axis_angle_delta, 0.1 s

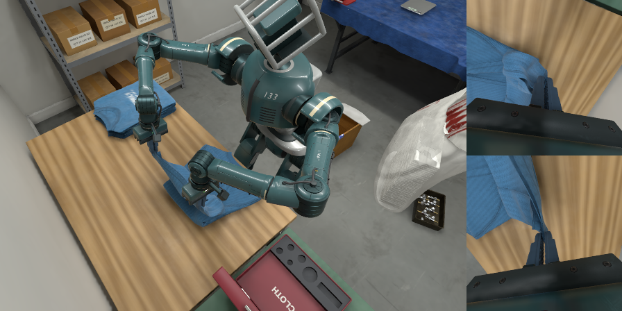R 477 -179 1002, 14 1 -99, 99 -1 14, 5. L 483 122 1000, 13 0 -99, 99 0 13, 4. Base. Camera 700 539 1871, -40 -46 -80, -76 65 0

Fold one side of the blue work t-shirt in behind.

right position: -0.2 0.0 0.1; rotation: 0.00 -1.00 0.00 0.2; gripper: 0.7
left position: -0.2 0.0 0.1; rotation: -0.04 -1.00 -0.02 0.2; gripper: 0.6
base: 0.0 0.0 0.0
